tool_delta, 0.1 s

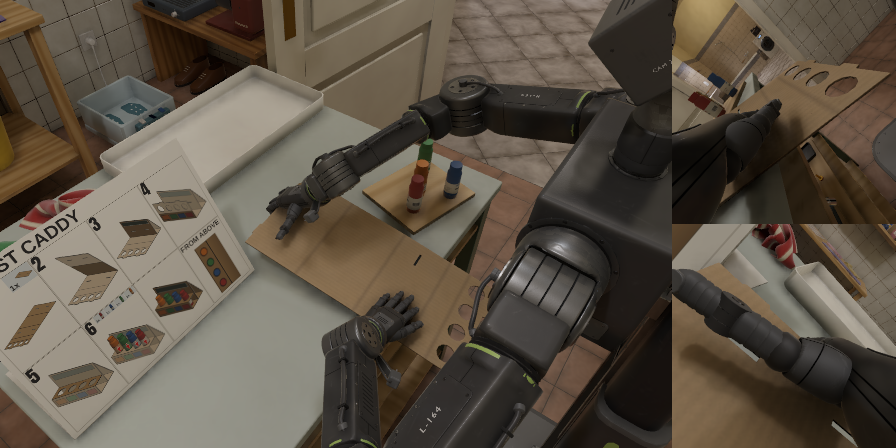R -82 815 779, 0 100 0, -86 0 51, 51, tips 103 6 29, 19 68 88, 4 71 93, -11 66 89, -33 101 74. L 107 863 530, 5 98 19, -60 19 -78, 24, tips 46 -87 62, 23 -117 86, 3 -131 83, -17 -125 79, -34 -103 71. Base. Camera 838, 1 72 69, 100 -1 0

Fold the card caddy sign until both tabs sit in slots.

R500499499499500500499t500500500i500500500m500500500r500500500l500500499 L501501500499505498498i500504504m499497495r500500500l501500499 B500500500
